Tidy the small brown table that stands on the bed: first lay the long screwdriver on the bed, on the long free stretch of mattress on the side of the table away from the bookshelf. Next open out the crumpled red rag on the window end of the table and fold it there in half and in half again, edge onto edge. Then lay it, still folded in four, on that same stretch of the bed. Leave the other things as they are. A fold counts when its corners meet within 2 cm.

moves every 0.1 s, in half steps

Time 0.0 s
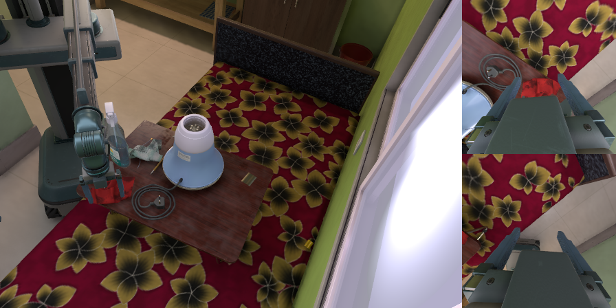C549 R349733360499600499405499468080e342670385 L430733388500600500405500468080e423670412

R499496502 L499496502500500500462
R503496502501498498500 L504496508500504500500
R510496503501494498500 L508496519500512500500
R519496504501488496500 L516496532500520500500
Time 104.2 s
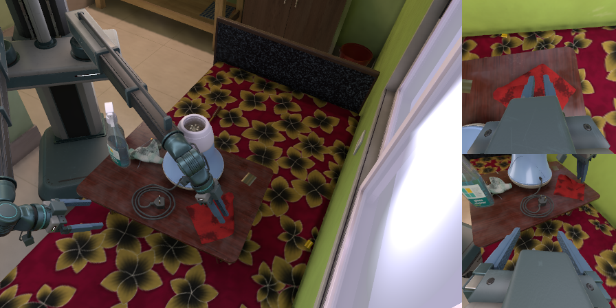C549 R425734374563562546558501419080e375695368 L522749385547586479459500409018e479695419

hold
hold
L499496494500500500503
L499496492
L499494494
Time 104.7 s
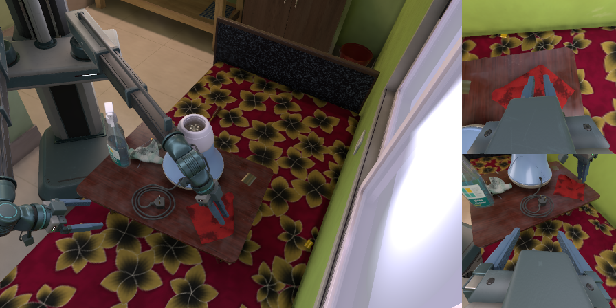C549 R425734374563562546558501419080e375695368 L522749383547586479459500409021e479695418

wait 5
L499496502
R497506500e498510499 L499506502e501510498
R497522500e498526499 L499520502e501526498
R499534502e500538500 L498534499e501538498
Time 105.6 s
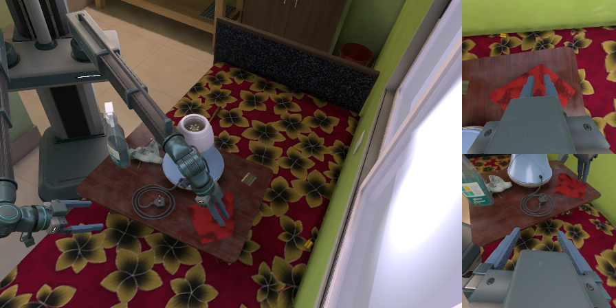C549 R425737374563563546558501419080e375697368 L522752383547586479459500409021e479697418

R499532502e500538500 L498534499e501538498
R499522502e500528500 L499522502e500528500
Le500512500
hold
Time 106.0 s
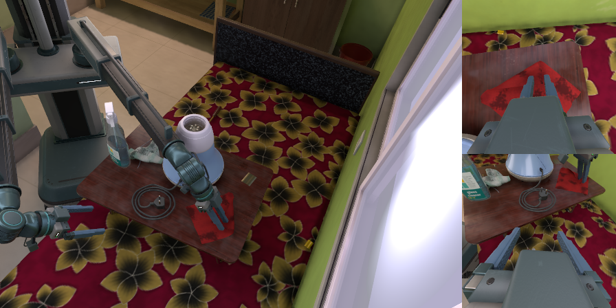C549 R425743374563562546558501419080e375703368 L523758383547586479459500409021e479703418

hold
hold
hold
R499498502 L497498500
R499504502e500510500 L497504500e501510498
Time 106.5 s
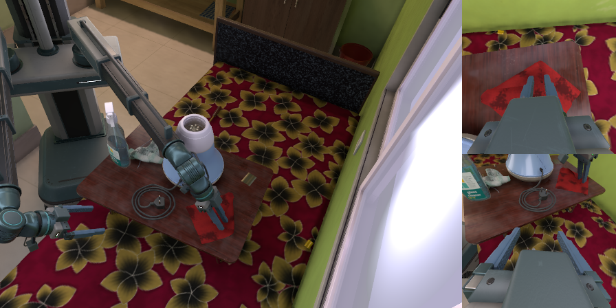C549 R425743374563562546558501419080e375703368 L522758383547586479459500409021e479703418

R499506502e498510499 L499506502e501510498
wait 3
L499494502500500500479
hold
hold
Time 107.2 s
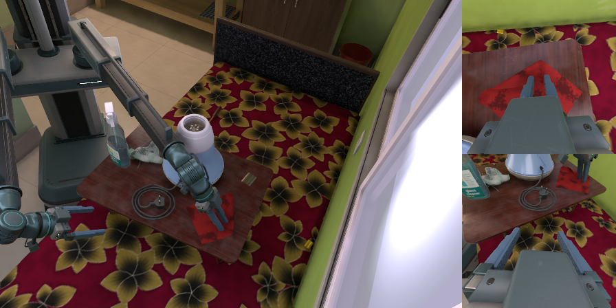C549 R425744374563562546558501419080e375705368 L522759383547586479459500409021e479705418

hold
hold
hold
hold
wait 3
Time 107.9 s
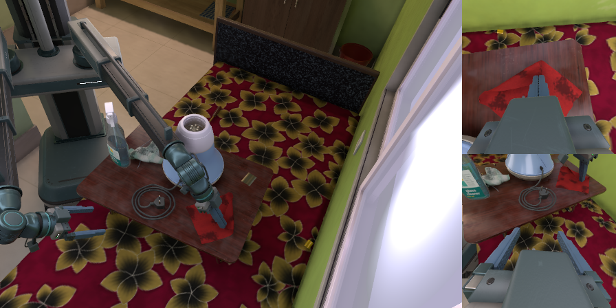C549 R425744374563562546558501419080e375705368 L522759383547586479459500409000e479705418

R497490500 L498490499
R497476500e498482499 L498476499e501482498
R499464502e500470500 L499464502e500470500
R499462502e500470500 L499462502e502470501
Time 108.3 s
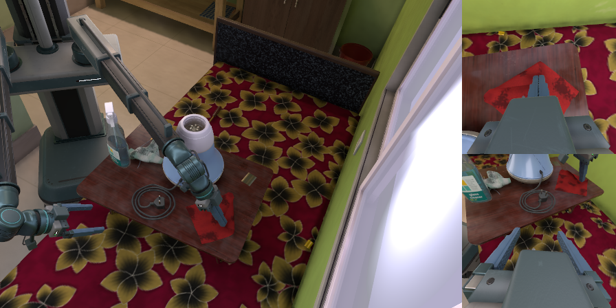C549 R425740374563562546558501419080e374701368 L522754383547586479459500409000e479701417

R499476502e500480500 L499474502e500480500
hold
hold
hold
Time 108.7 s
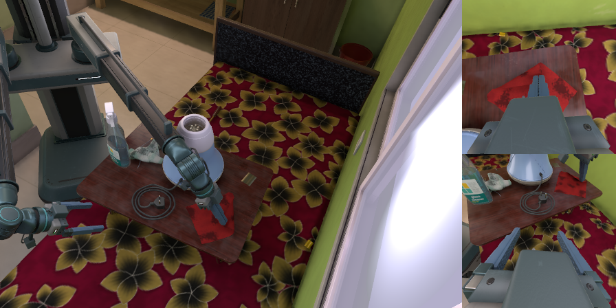C549 R425738374563562546558501419080e375699368 L522753383547586479459500409000e479699417

R499494502
hold
L499494502501504498500
L502494501505510496500
L506494502510516493500
L508492503514522491500
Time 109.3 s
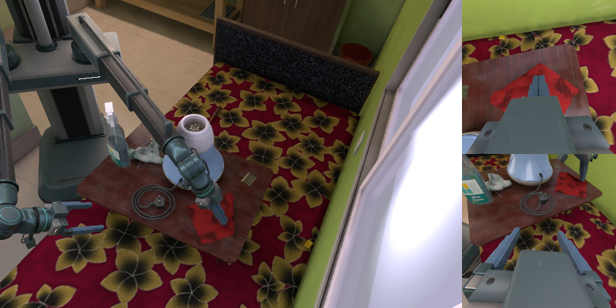C549 R425738374563562546558501419080e375699368 L523753383548585479453505412000e479699417

L508492503516526489500
L507492500517528490500
L507492500518528489500
L508492503518526489500
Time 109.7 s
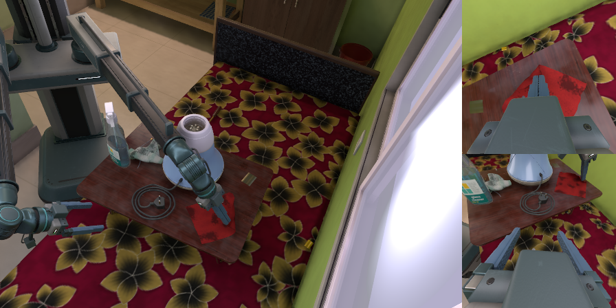C549 R425738374563562546558501419080e375699368 L525752383550584480437520425000e480699417

L508492503518526489500
L509492502517526490500
L507492500517526490500
L506490502518526489500
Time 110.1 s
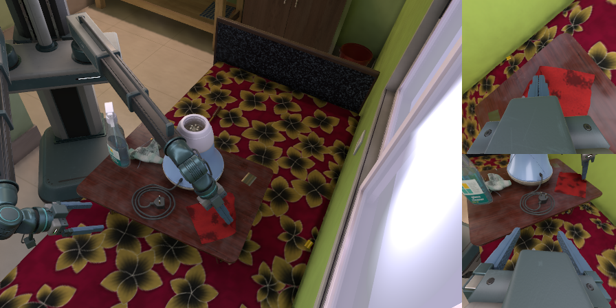C549 R425738374563562546558501419080e375699368 L527752384552584482425534443000e480699416

L506490502518528489500
L509492502520528490500
L509492502519526492500
L509492502519524492500
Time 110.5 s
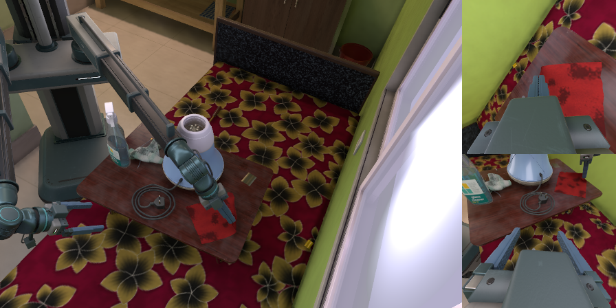C549 R425738374563562546558501419080e375699368 L529751384554582483418546465000e481699415

L508492503520524490500
L506492502520526490500
L506492502520526493500
L508494503520526493500
